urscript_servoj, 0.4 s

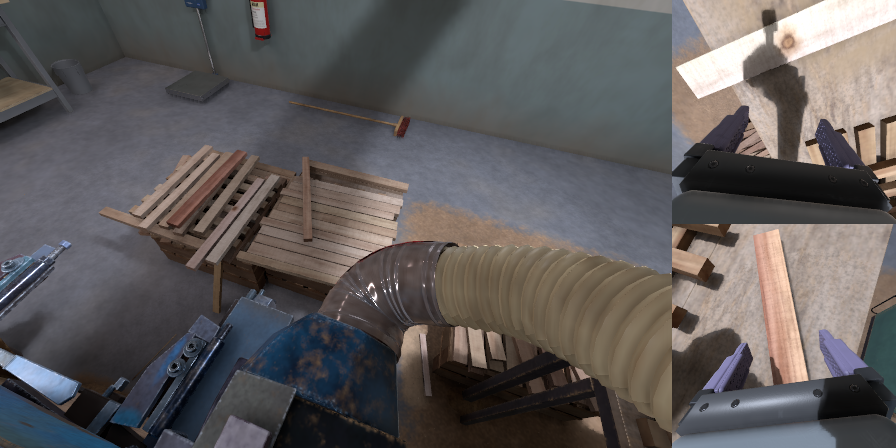R joints 32 13 104 65 -49 -112 83, 326 -575 969, 35 49 -80, 81 -59 0, 94. L joints 23 5 1 77 38 -101 134, 549 329 1031, 3 -4 -100, -11 -99 4, 94. Torso joints 661. Base. Camera -522 -548 1531, -41 49 -77, 73 69 5
servoj([0.5671, 0.2196, 1.8066, 1.1368, -0.8498, -1.9543, 1.4446]) # right
rq_move(0) # right
servoj([0.3995, 0.0876, 0.0135, 1.3494, 0.6579, -1.7607, 2.3340]) # left
rq_move(0) # left
set_torso([0.661])
set_base([0.000, 0.000, 0.0000])

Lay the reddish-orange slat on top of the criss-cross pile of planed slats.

servoj([0.5559, 0.2428, 1.8061, 1.1111, -0.8457, -1.9597, 1.4260]) # right
